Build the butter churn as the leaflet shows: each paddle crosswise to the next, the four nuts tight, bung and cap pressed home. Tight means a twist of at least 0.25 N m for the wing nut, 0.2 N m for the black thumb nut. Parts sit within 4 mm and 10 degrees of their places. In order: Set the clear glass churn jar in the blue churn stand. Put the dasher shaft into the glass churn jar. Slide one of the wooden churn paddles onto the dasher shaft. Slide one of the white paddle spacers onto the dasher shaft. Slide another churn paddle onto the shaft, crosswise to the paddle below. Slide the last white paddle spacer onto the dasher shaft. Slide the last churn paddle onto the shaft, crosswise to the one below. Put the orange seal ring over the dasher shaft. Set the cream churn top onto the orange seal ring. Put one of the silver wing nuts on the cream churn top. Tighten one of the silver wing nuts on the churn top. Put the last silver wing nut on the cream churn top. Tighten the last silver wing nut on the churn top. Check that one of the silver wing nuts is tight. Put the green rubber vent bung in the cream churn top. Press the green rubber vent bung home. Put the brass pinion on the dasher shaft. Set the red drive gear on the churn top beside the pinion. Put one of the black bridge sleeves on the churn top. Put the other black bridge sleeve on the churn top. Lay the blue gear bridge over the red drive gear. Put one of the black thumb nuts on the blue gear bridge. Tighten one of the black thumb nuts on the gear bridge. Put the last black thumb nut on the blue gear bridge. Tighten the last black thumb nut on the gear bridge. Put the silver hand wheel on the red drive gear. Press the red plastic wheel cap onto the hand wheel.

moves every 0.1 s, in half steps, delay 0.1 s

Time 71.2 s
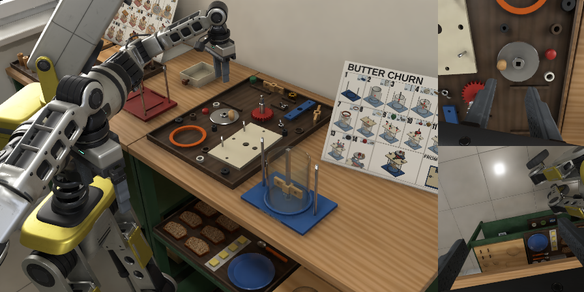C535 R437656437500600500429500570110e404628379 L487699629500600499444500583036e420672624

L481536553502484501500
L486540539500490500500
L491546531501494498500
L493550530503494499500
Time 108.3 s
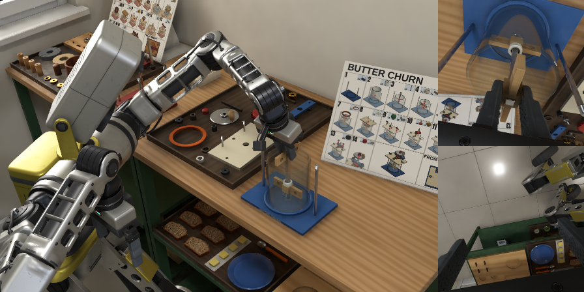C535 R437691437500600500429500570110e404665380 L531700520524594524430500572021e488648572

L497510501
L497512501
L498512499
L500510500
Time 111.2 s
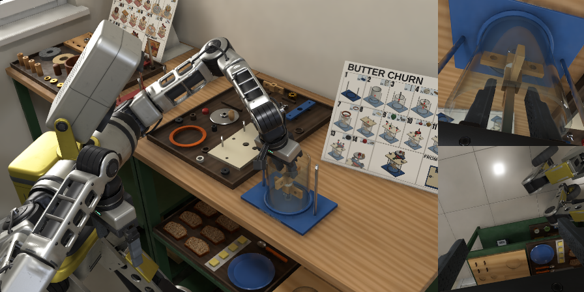C535 R437691437500600500429500570110e404665380 L531713520524594524430500572036e490653573

hold
hold
hold
hold
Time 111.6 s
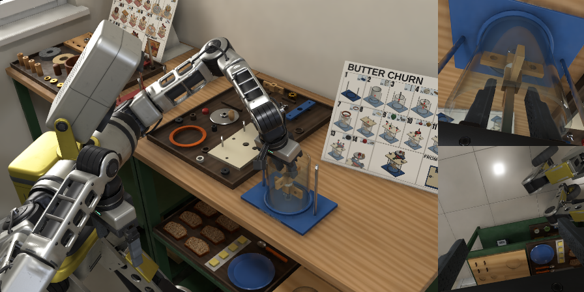C535 R437691437500600500429500570110e404665380 L531713520524594524430500572036e490653573

hold
hold
hold
hold
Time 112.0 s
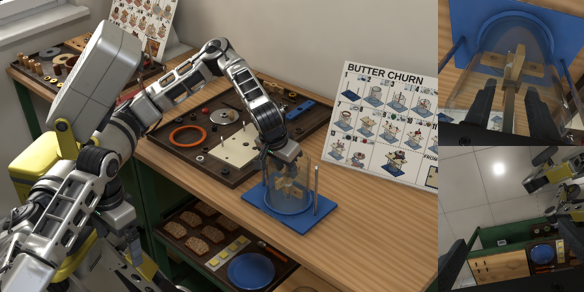C535 R437691437500600500429500570110e404665380 L531713520524594524430500572036e490653573

hold
R500492500e500490500 L500492500e501494503
R500478500e500476500 L500478500e501482503
R500464500e500464500 L499464502e500466500
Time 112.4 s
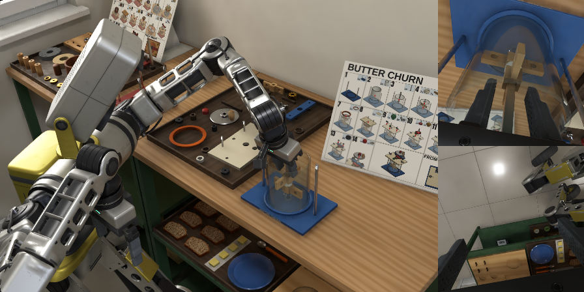C535 R437689437500600500429500570110e404662380 L531710520524594524430500572036e490651573

R500454500e502458501 L500454500e498458499
R500448500e503454503 L500448500e498454499
R500454500e502456501 L500454500e498456499
R500458500e500458500 L500458500e500458500
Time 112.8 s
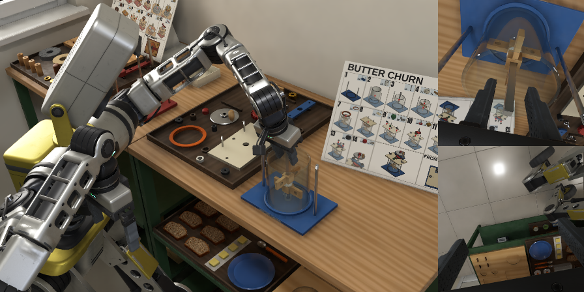C535 R437678437500600500429500570110e404652380 L531700520524594524430500572036e490641573

R500460500e500460500 L500460500e500460500
R500462500e500460500 L500462500e500462500
R500462500e500460500 L500460500e500460500
R500460500e500460500 L500460500e500460500
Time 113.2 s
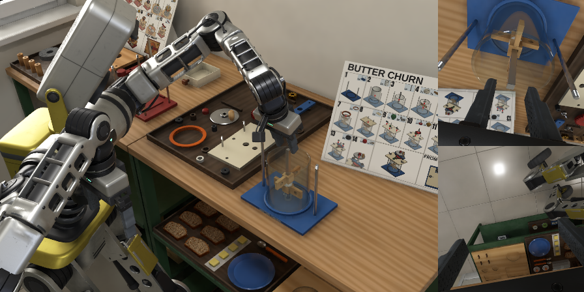C535 R437669437500600500429500570110e404643380 L531691520524594524430500572036e490632573

R500460500e500460500 L500462500e500460500
R500462500e500460500 L500462500e500460500
R500468500e499464497 L500468500e502462501
R500482500e497474497 L500480500e503474499
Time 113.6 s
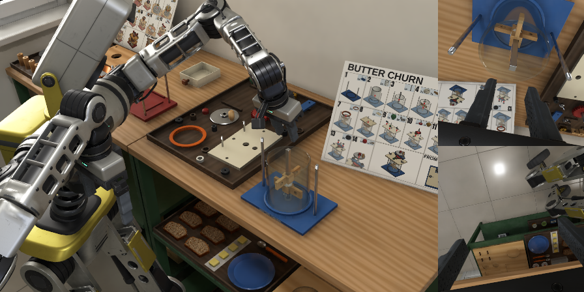C535 R437661437500600500429500570110e404635380 L531682520524594524430500572036e490623573

hold
hold
hold
hold
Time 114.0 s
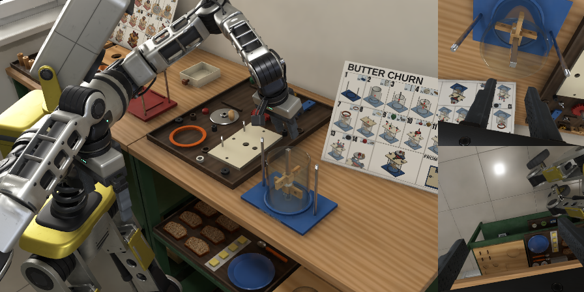C535 R437660437500600500429500570110e404633380 L531682520524594524430500572036e490622573

R500498500
hold
L501500503
L502500505503502499500
L505500510503504497500
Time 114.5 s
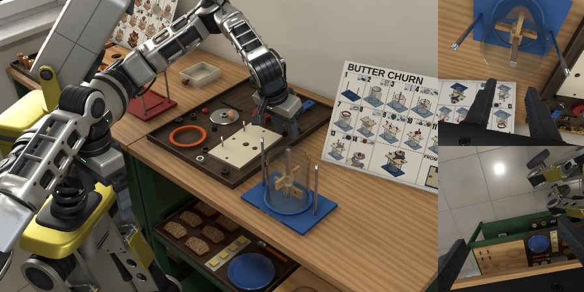C535 R437660437500600500429500570110e404633380 L531682520525594524430500572036e490622573

L505498515506506496500e492486505
L508498520506508494500
L509498522508510495500e486482508
L510498531510510495500e485478507
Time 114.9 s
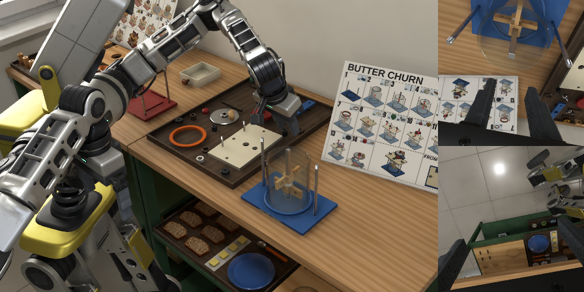C535 R437660437500600500429500570110e404633380 L532681524529592527434499575036e488619575

L510496536511512493500e481476510
L513496541514512492500e480476514
L511496546515514493500e477476515
L511496553515514495500e472474518
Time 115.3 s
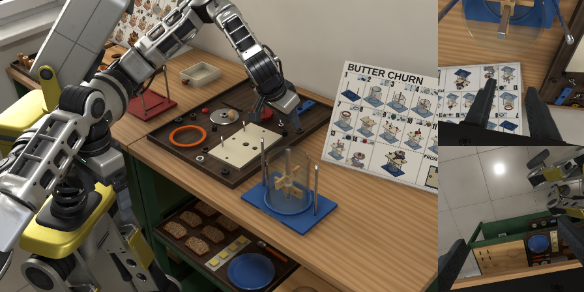C535 R437660437500600500429500570110e404633380 L535681532537587533441495581036e484614578

L509496558517516495500e470474519
L505496563518516496500e469474521
L501498568518516498500e464474523
L497500571519518501500e461476524
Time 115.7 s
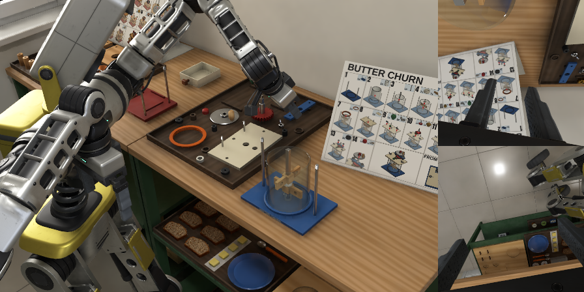C535 R437660437500600500429500570110e404633380 L536680546544581538452486586036e476608583

L492500576518518502500e458476527
L486502578518516504500e456478529
L479508580517518506500e452480527
L472512577514518507500e449484530
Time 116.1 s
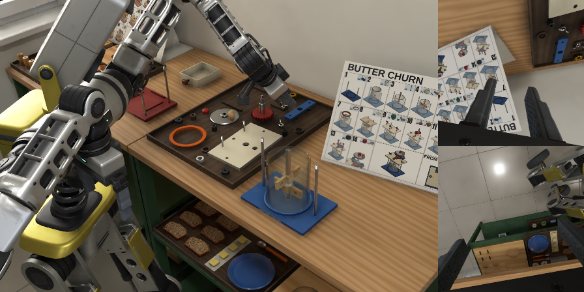C535 R437660437500600500429500570110e404633380 L534681563548577543464473589036e466603589

L464516574514518509500e448486532
L457522572510518512500e448490532
L449528564507518515500e445494533
L443532558503516516500e443500533
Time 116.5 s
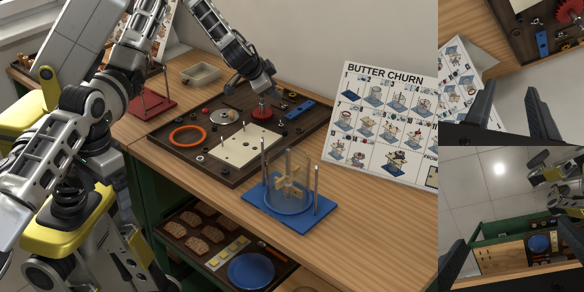C535 R437660437500600500429500570110e404633380 L526685579548577542480463591036e454601597

L437536551499514515500
L432536546495508513500
L432536541489498513500e443520541
L436536536485486512500e443532545
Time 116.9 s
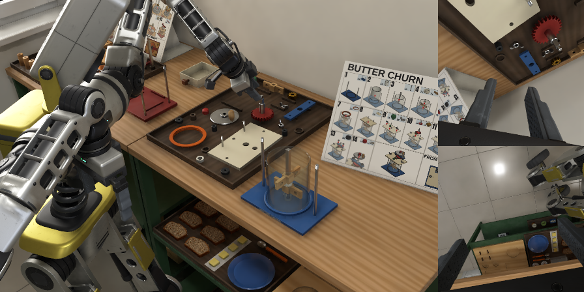C535 R437660437500600500429500570110e404633380 L512693590543583536492463593036e440604606

L440536531481474510500e448542543
L442536526478468509500e453546542
L444536518477464511500e460550541
L449536507476464513500e469554538
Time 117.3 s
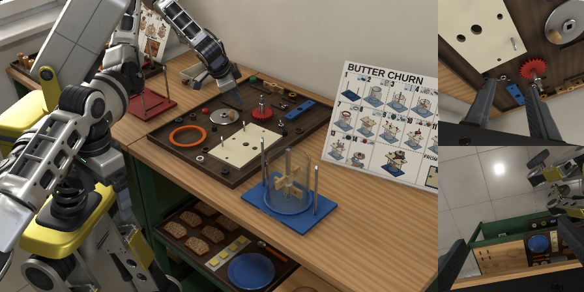C535 R437660437500600500429500570110e404633380 L498701597531591529476477595036e430614615

L455536496476466515500e475558533
L457536489477470515500e481558529
L458534481477474517500e486556527
L462530471477480517500e492554523
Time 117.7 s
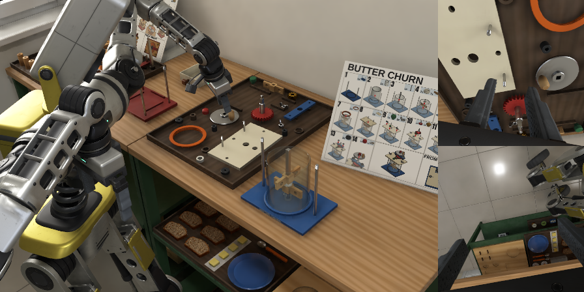C535 R437660437500600500429500570110e404633380 L488709595514597517455491589036e425627622

L465528466479484518500e496552518
L468526465481486518500e501550515
L471520464483488517500e504548512
L474516465483492517500e507542511
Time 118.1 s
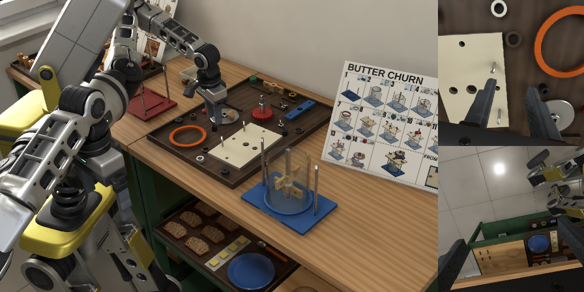C535 R437660437500600500429500570110e404633380 L480715588499600502445498584036e425638626

L476514466486494516500e508540507
L480510467486496514500e509534505
L482506468488498515500e508532507
L484504473491498514500e511526504
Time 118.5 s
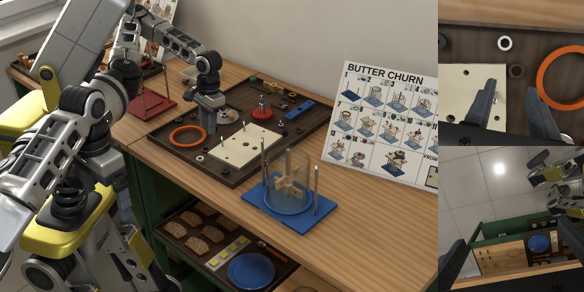C535 R437660437500600500429500570110e404633380 L475718580488599491442500581036e426646627

L485504477491500512500
L488502481493500508500e506518502
L491500484495500507500
L492500486495500507500e508514501
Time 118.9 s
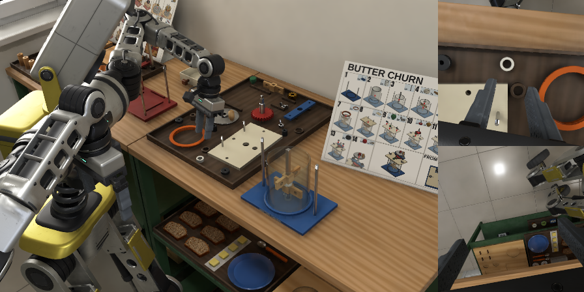C535 R437660437500600500429500570110e404633380 L472718575480597485441500581036e429650628

L493502489496500505500
L496500492497502503500
hold
hold
